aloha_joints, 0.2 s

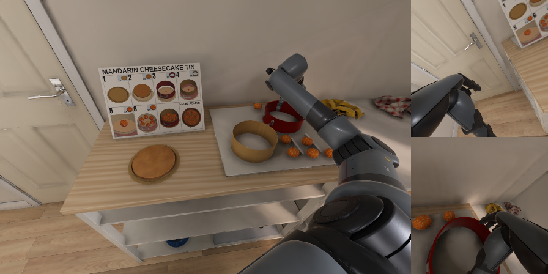R joints 21 69 -5 77 32 -90 73, 530 -684 111, 0 0 -100, 17 -98 0, 96, tips 17 -23 117, 30 111 121, 6 112 122, -19 113 118. L joints 15 90 -10 118 71 -62 38, 563 381 154, 0 0 -100, -100 0 0, 66, tips 17 11 123, 28 -100 125, 6 -44 75, -13 -40 67. Torso joints 637. Base. Head -28 43. Camera 123 -39 517, 65 -34 -68, -47 -88 0
[0.255, 1.578, -0.177, 2.068, 1.244, -1.086, 0.658, 0.69, 0.017, 0.011, 0.123, 0.028, -0.100, 0.125, 0.006, -0.044, 0.075, -0.013, -0.040, 0.067, 0.370, 1.207, -0.096, 1.352, 0.564, -1.578, 1.271, 1.00, 0.017, -0.023, 0.117, 0.030, 0.111, 0.121, 0.006, 0.112, 0.122, -0.019, 0.113, 0.118, 0.637, 0.000, 0.000, 0.000, -0.489, 0.749]

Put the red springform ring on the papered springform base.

[0.257, 1.577, -0.178, 2.068, 1.244, -1.087, 0.658, 0.69, 0.018, 0.010, 0.123, 0.029, -0.103, 0.124, 0.006, -0.043, 0.075, -0.013, -0.040, 0.067, 0.354, 1.195, -0.107, 1.345, 0.557, -1.551, 1.285, 1.00, 0.017, -0.020, 0.118, 0.030, 0.111, 0.121, 0.006, 0.112, 0.122, -0.018, 0.112, 0.118, 0.637, 0.000, 0.000, 0.000, -0.488, 0.750]
